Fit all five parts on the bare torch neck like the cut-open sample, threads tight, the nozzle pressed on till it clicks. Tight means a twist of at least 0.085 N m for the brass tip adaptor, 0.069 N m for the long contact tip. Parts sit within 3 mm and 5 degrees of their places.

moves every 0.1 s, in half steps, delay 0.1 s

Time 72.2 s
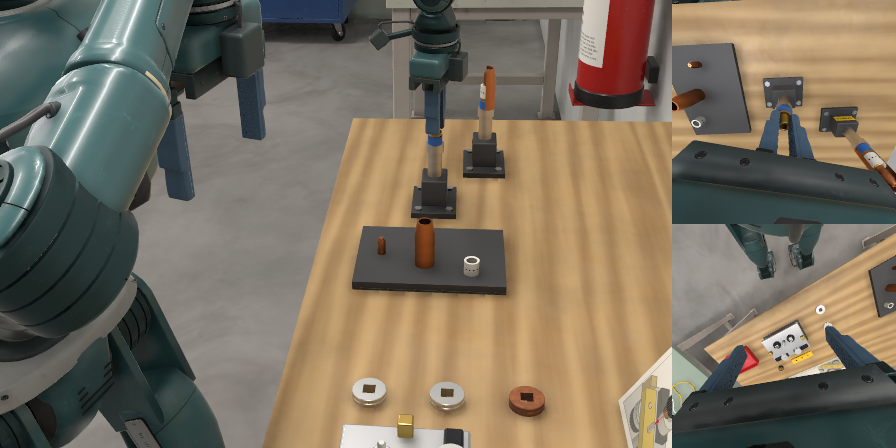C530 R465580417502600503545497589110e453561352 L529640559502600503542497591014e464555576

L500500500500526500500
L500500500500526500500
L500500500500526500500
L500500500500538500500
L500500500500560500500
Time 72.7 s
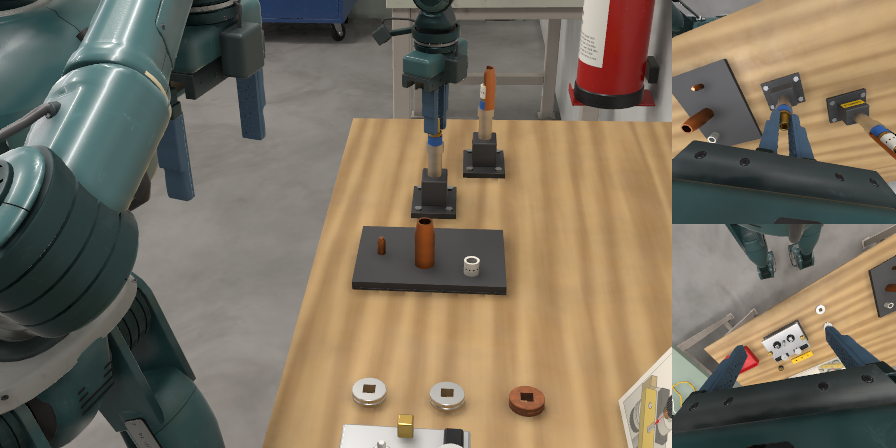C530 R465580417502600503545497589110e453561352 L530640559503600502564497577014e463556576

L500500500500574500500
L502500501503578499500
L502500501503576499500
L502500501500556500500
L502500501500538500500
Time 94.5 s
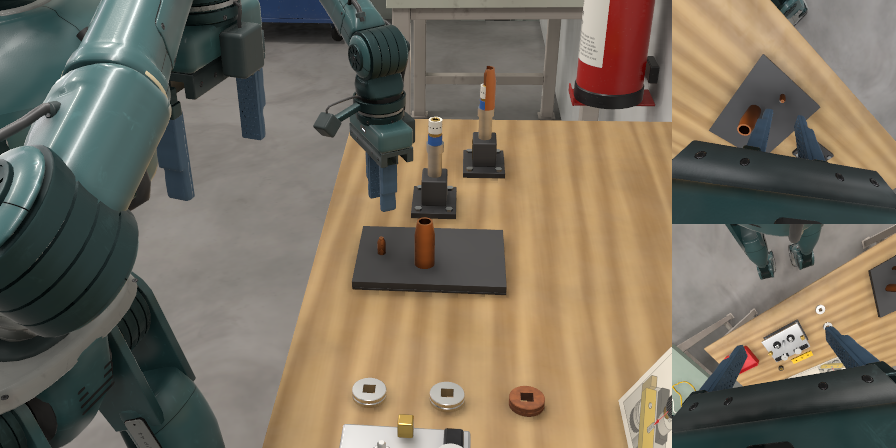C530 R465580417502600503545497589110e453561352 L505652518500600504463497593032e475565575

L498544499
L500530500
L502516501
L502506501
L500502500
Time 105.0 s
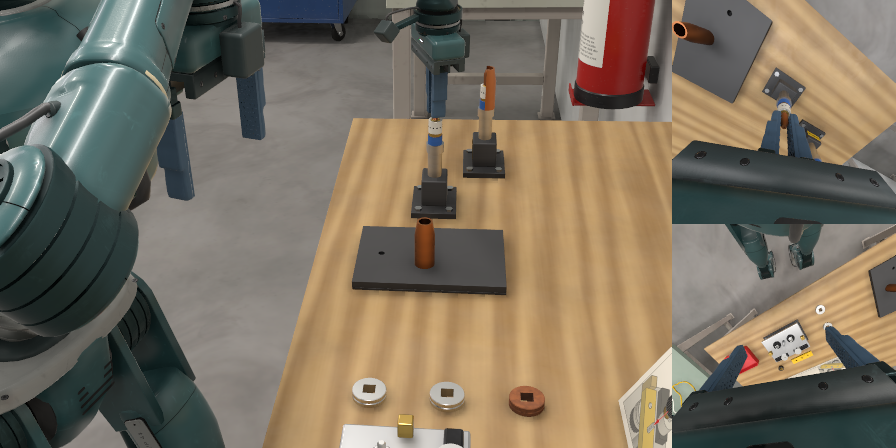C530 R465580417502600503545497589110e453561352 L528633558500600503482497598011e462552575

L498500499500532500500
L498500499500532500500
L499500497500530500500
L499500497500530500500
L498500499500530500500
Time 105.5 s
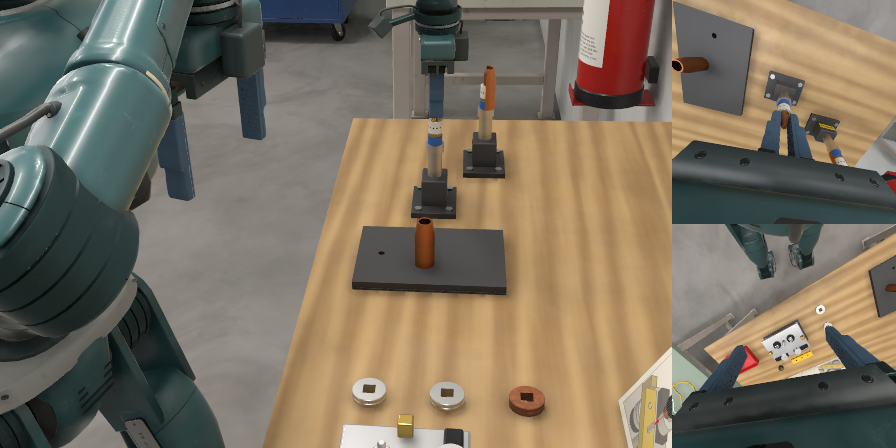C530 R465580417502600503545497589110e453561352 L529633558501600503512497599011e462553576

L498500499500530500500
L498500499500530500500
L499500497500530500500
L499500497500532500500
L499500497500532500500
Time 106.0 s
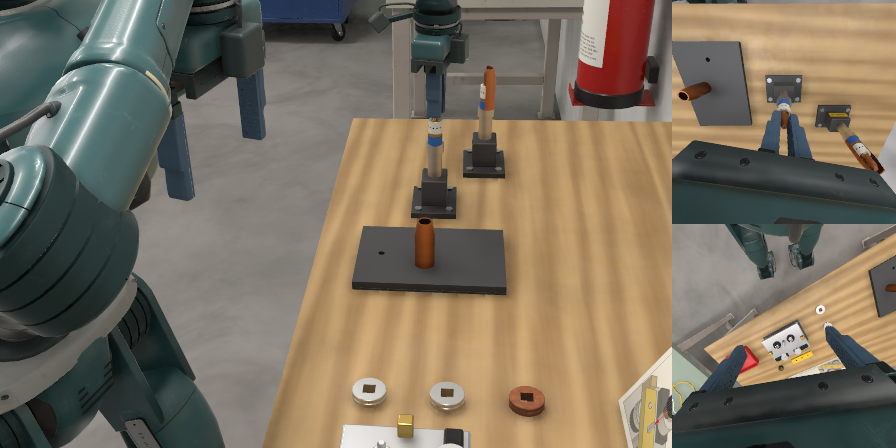C530 R465580417502600503545497589110e453561352 L529633558502600503540497592011e462554576

L498500499500530500500
L498500499500530500500
L499500497500524500500
L501500498500512500500
hold
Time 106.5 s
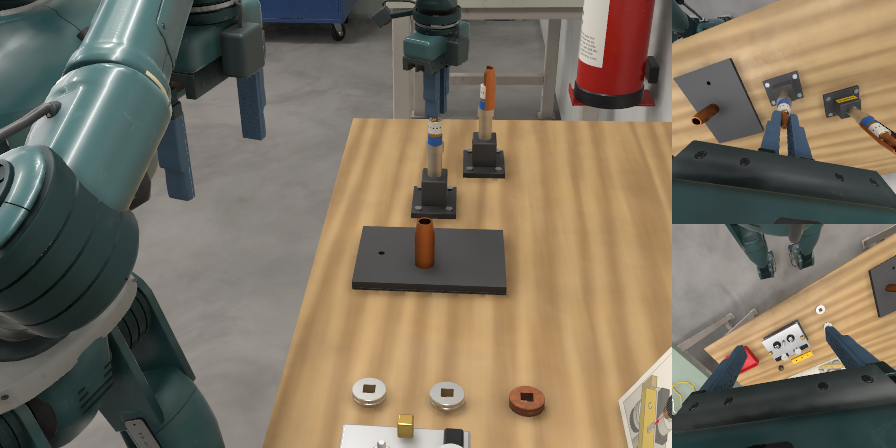C530 R465580417502600503545497589110e453561352 L530633559503600502561496579011e462555576

hold
L498500499500514500500
L498500499500546500500
L498500499499572502500
L499500497499580502500
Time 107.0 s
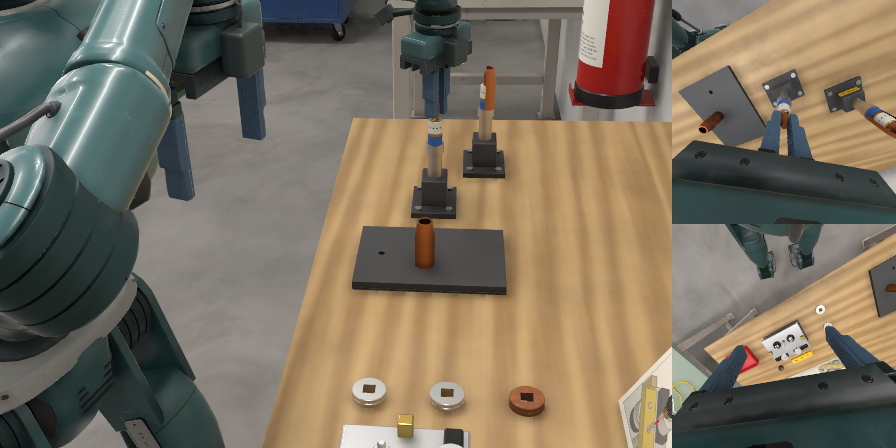C530 R465580417502600503545497589110e453561352 L530633558503600502578497562011e461556577

L499500497500580500500
L499500497500580500500
L498500499500580500500
L500500500500580500500
L501500498500580500500
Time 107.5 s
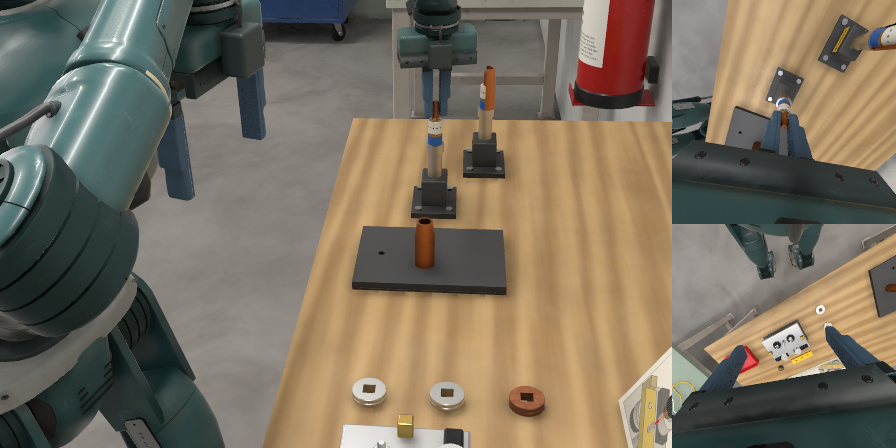C530 R465580417502600503545497589110e453561352 L532633557503600499600497492011e461558577

L501500498500580500500
L500500500500580500500
L500500500500580500500
L500500500500580500500
L500500500500580500500
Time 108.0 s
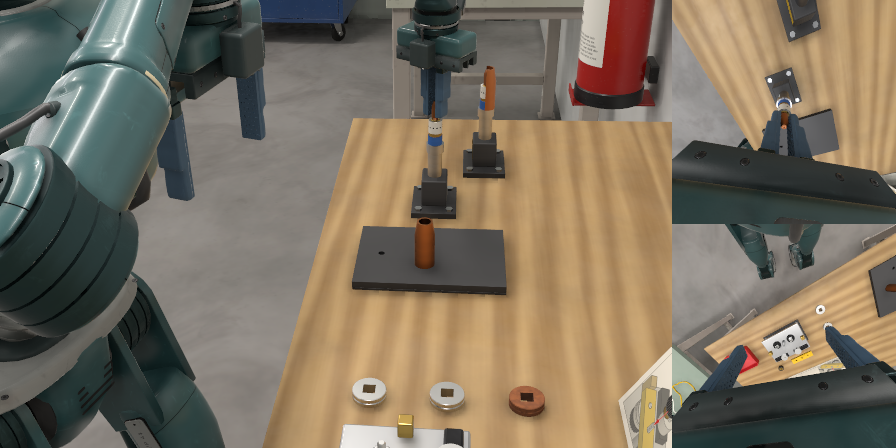C530 R465580417502600503545497589110e453561352 L532633556502600498567497426011e460559578

L500500500500580500500
L501500498500564500500
L501500498500532500500
L501500498500510500500
hold
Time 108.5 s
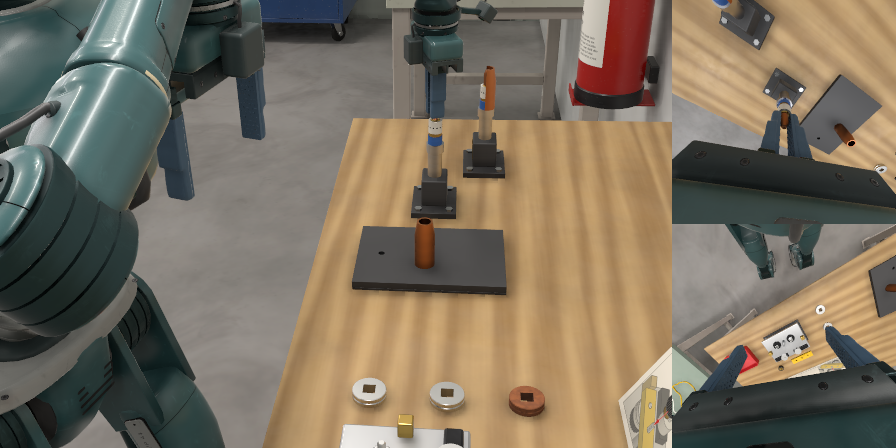C530 R465580417502600503545497589110e453561352 L532633555500600497521497402011e460560578

hold
L500500500500500500515
L500500500500500500508
hold
L500500500
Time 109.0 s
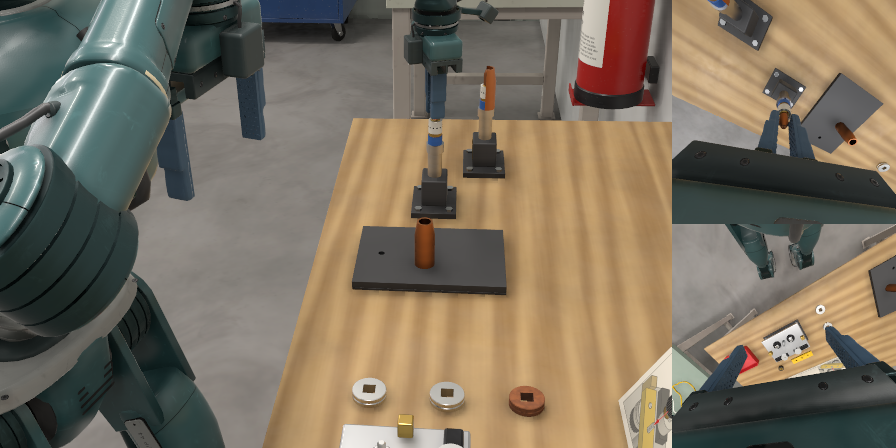C530 R465580417502600503545497589110e453561352 L532633554500600497520497402019e460560578

hold
hold
L500500500500476500500
L500500500500430500500
L499500502500396500500
L501500503500384500500
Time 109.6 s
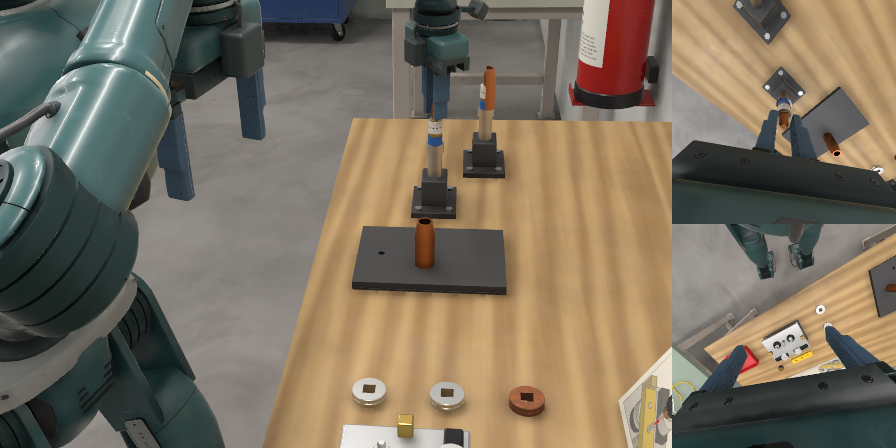C530 R465580417502600503545497589110e453561352 L532633556501600498561497420019e461559578

L502500501500380500500
L500500500500380500500
L500500500500382500500
L500498500500380500500
L500500500500380500500
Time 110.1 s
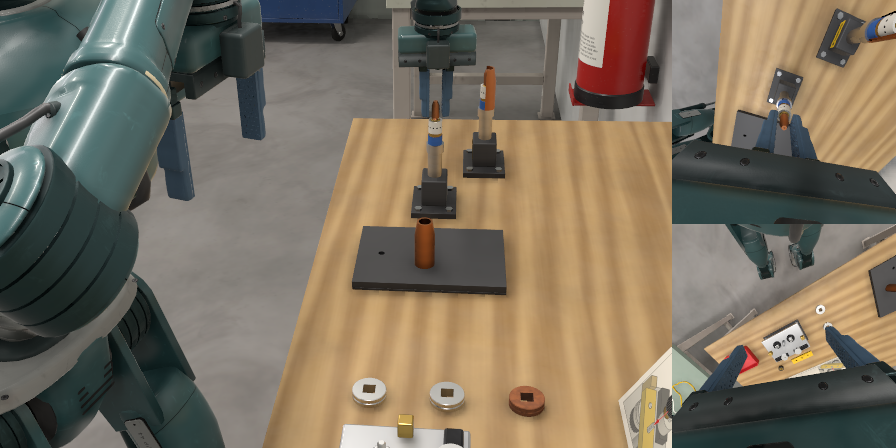C530 R465580417502600503545497589110e453561352 L531633558503600500598497520019e461557577

L500500500500382500500
L501500498500382500500
L501500498500382500500
L500500500500380500500
L499500502500382500500
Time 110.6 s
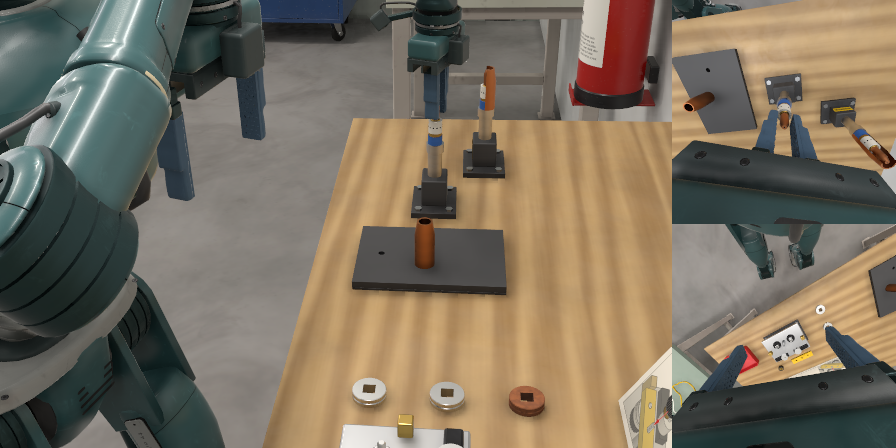C530 R465580417502600503545497589110e453561352 L529633558501600503524497597019e462553576

L500500500500402500500
L501500498500450500500
L500500500500486500500
hold
hold
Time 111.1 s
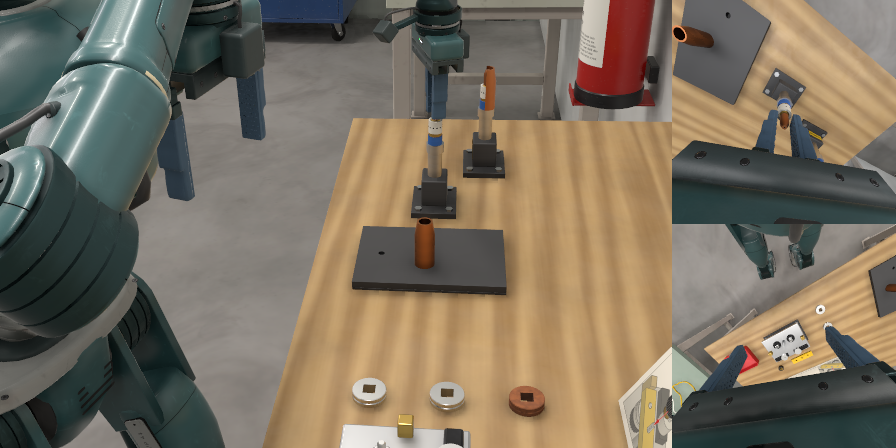C530 R465580417502600503545497589110e453561352 L528633558500600503479497598019e462552575

hold
L500500500500502500494
hold
L500500500500500500494
hold
L500500500500500500496
hold
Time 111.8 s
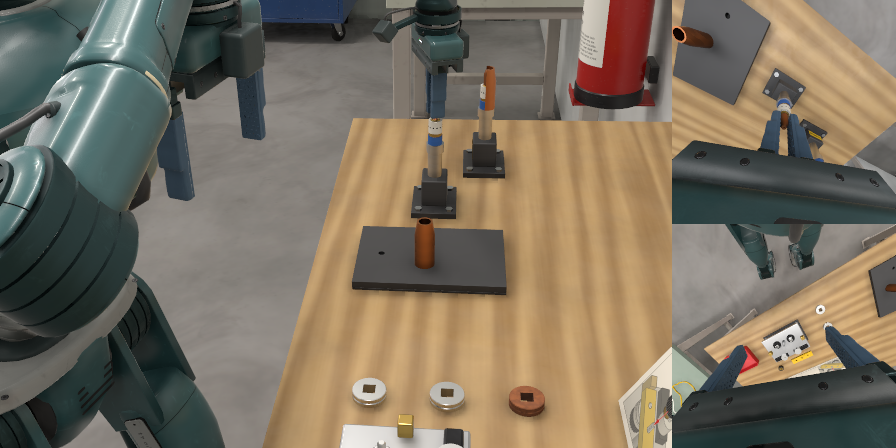C530 R465580417502600503545497589110e453561352 L528633558500600503480497598011e462552575

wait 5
L500500500500514500500
L500500500500546500500
L500500500500570500500
L500500500500578500500
L500500500500578500500
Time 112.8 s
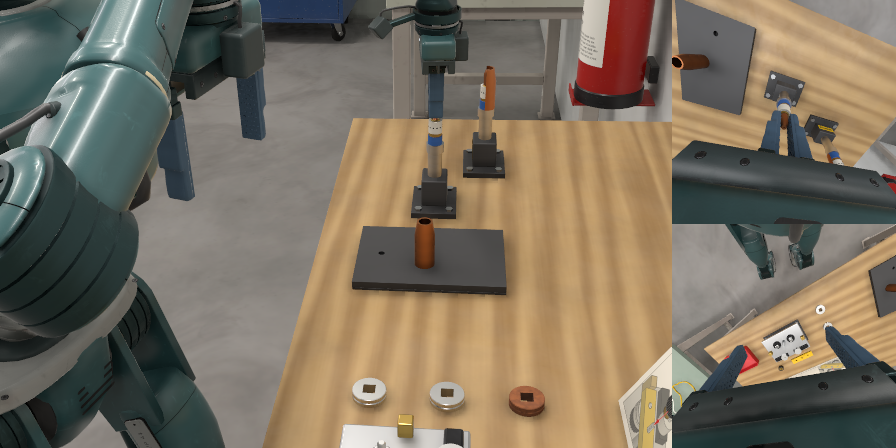C530 R465580417502600503545497589110e453561352 L528633558501600503518497598011e462554576

L500500500500578500500
L500500500500580500500
L500500500500580500500
L500500500500580500500
L500500500500578500500
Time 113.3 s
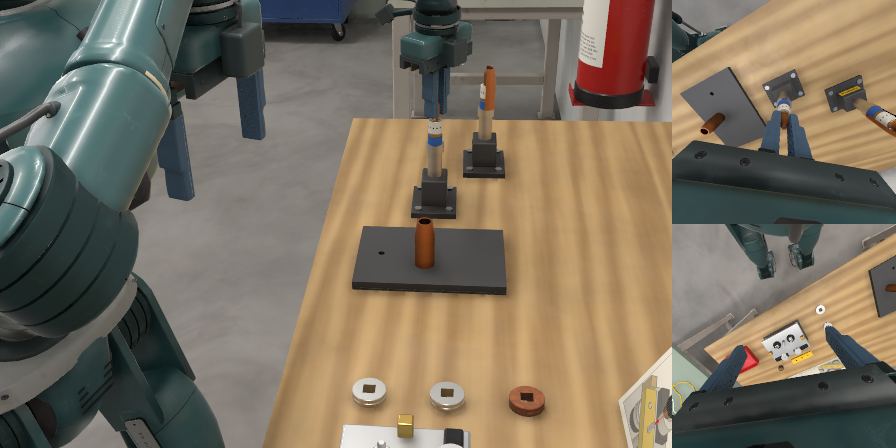C530 R465580417502600503545497589110e453561352 L530633559503600501580497560011e461556577

L500500500500578500500
L500500500500578500500
L500500500500578500500
L500500500500580500500
L500500500500580500500
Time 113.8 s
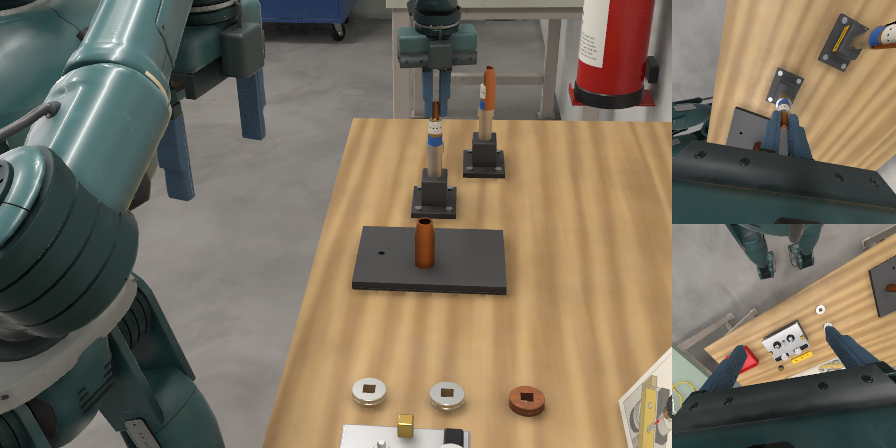C530 R465580417502600503545497589110e453561352 L532633558503600499599497490011e461558577

L500500500500580500500
L500500500500580500500
L500500500500578500500
L500500500500578500500
L500500500500580500500
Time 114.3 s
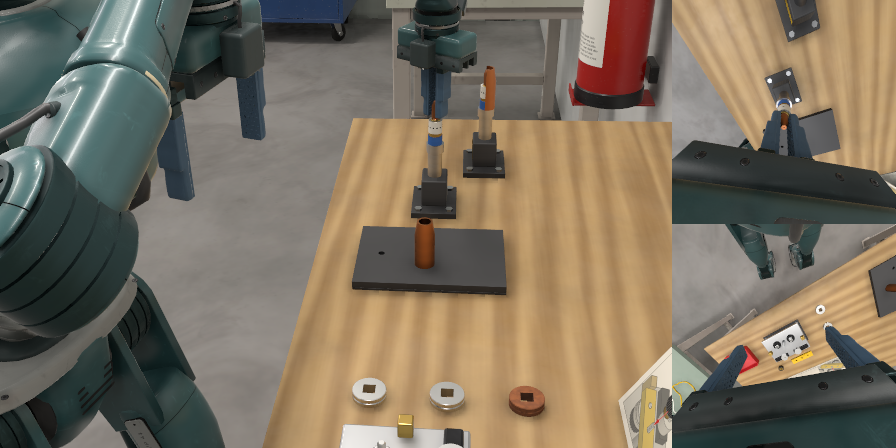C530 R465580417502600503545497589110e453561352 L532633556501600497566497425011e461559578

L500500500500580500500
L500500500500564500500
L500500500500532500500
hold
hold
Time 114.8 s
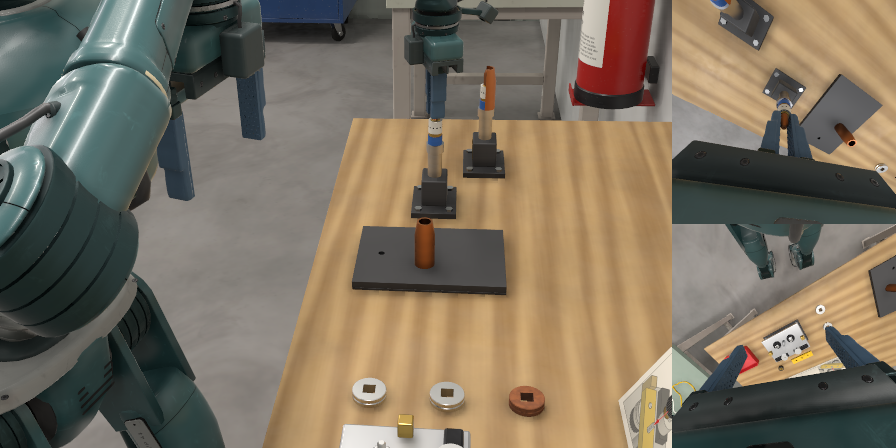C530 R465580417502600503545497589110e453561352 L532633555500600497520497402011e460560578

L500500500500500500515
L500500500500500500508
hold
hold
hold
L500500500500478500500
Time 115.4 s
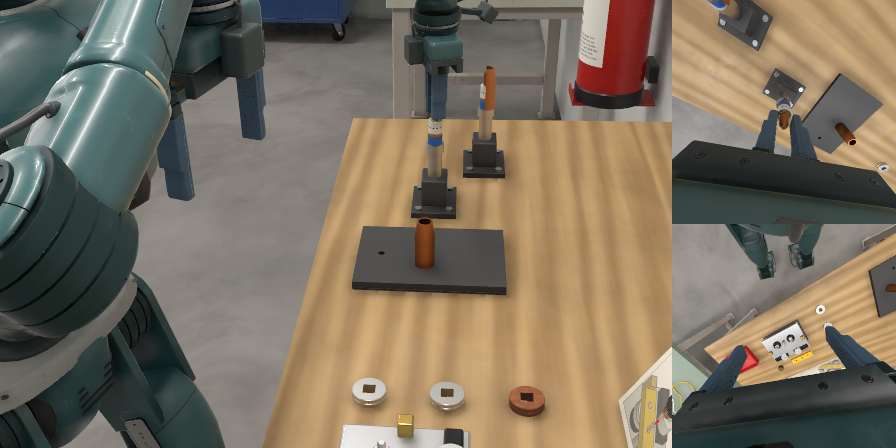C530 R465580417502600503545497589110e453561352 L532633555500600497520497402019e460560578

L500500500500430500500
L500500500500396500500
L500500500500382500500
L500500500500380500500
L500500500500382500500
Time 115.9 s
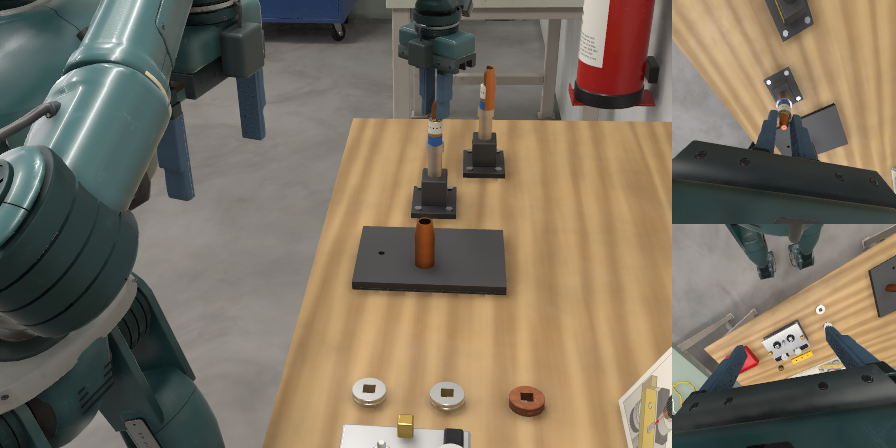C530 R465580417502600503545497589110e453561352 L532633556502600498583497445019e461558578

L500500500500380500500
L500498500500380500500
L500500500500382500500
L500500500500382500500
L500500500500380500500
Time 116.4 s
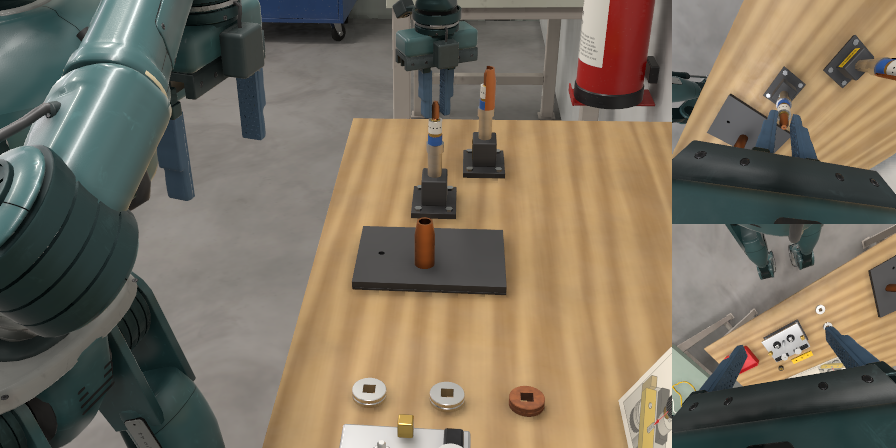C530 R465580417502600503545497589110e453561352 L530633559503600501586497551019e461555577

L500500500500380500500
L500500500500380500500
L500500500500382500500
L500500500500404500500
L502500501500450500500
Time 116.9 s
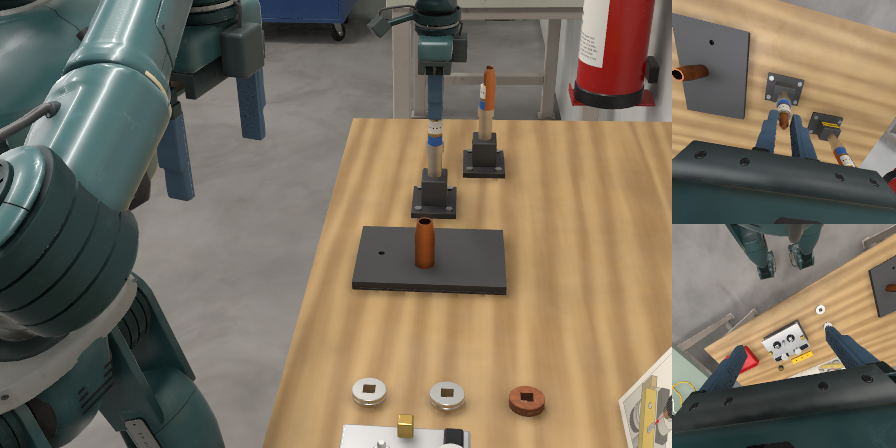C530 R465580417502600503545497589110e453561352 L528633558500600503493497600019e462552575

hold
hold
L498500499500500500500
hold
hold
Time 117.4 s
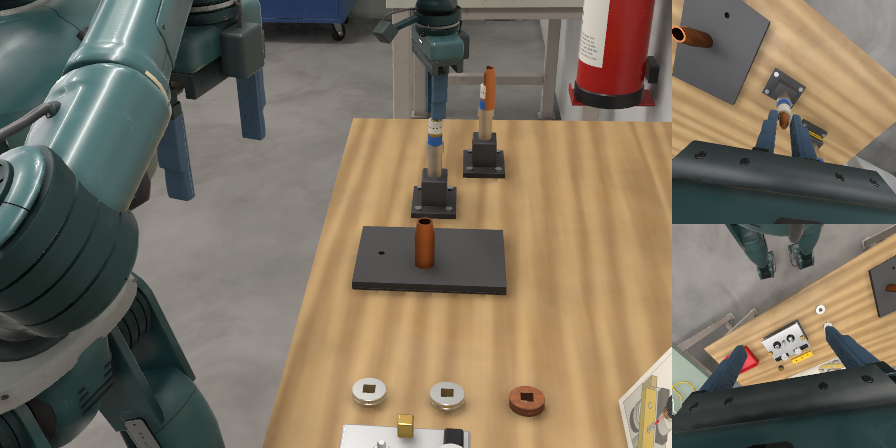C530 R465580417502600503545497589110e453561352 L528633558500600503480497598019e462552575

L500500500500500500494
hold
L500500500500500500495
hold
L500500500500500500497
